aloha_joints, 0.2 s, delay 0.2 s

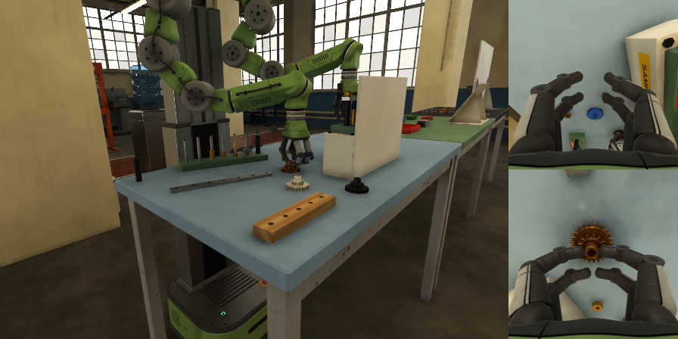R joints -41 -16 46 71 136 126 17, 366 48 878, 0 0 -100, -93 36 0, 17, tips 18 -18 130, 18 14 130, -18 10 131, -18 -11 131. L joints 35 -39 90 59 124 142 -113, 364 397 1005, 0 0 -100, 92 -38 0, 30, tips 18 23 147, 18 -23 147, -18 -23 147, -18 23 147. Torso joints 810. Base. Camera 903 -686 1118, -68 68 -27, 71 70 -3
[0.610, -0.680, 1.563, 1.037, 2.170, 2.482, -1.976, 0.24, 0.018, 0.023, 0.147, 0.018, -0.023, 0.147, -0.018, -0.023, 0.147, -0.018, 0.023, 0.147, -0.709, -0.277, 0.806, 1.232, 2.366, 2.197, 0.302, 0.13, 0.018, -0.018, 0.130, 0.018, 0.014, 0.130, -0.018, 0.010, 0.131, -0.018, -0.011, 0.131, 0.810, 0.000, 0.000, 0.000]

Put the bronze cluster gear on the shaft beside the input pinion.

[0.610, -0.679, 1.563, 1.036, 2.169, 2.482, -1.976, 0.24, 0.018, 0.022, 0.147, 0.018, -0.023, 0.147, -0.018, -0.023, 0.147, -0.018, 0.023, 0.147, -0.707, -0.276, 0.807, 1.231, 2.365, 2.199, 0.298, 0.11, 0.018, -0.014, 0.129, 0.018, 0.012, 0.128, -0.018, 0.004, 0.129, -0.018, -0.006, 0.129, 0.810, 0.000, 0.000, 0.000]
